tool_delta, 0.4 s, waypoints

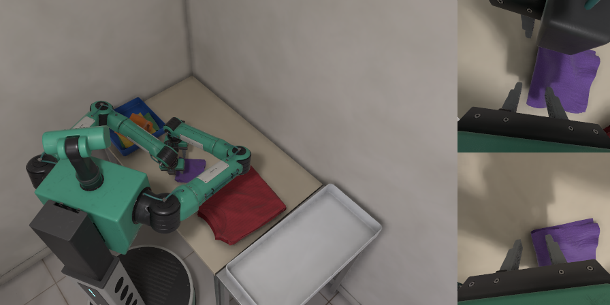R -252 1499 1153, 2 100 0, 100 -2 -10, 44. L -258 1500 1052, 5 96 29, 100 -5 -2, 44. Base. Camera 1543, 0 79 61, 100 0 0

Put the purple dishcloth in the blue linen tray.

R500502532496501500500 L494500529496500499501 B500500500
